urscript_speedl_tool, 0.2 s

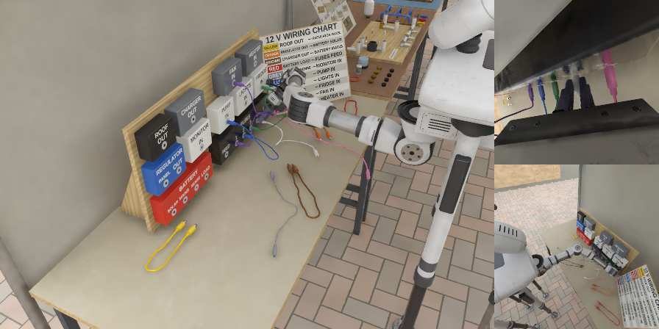R 17 984 1581, -63 76 -16, 40 50 77, 12. Base. Camera 1051, -3 61 79, 100 4 0

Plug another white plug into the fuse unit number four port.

speedl(in_tool([-0.019, 0.001, -0.010, 0.00, 0.00, 0.00]), a=5)
rq_move(254)
set_base([0.002, 0.000, 0.00])
